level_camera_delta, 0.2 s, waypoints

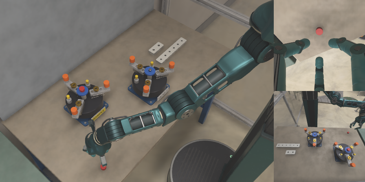R -138 1088 488, 0 100 0, 99 0 -15, 44, tips 0 -31 152, 26 15 153, -26 15 153. Camera 1221, 1 80 60, 100 -1 0

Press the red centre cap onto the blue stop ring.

R500522500500500500501t500501501i500500500m500500500
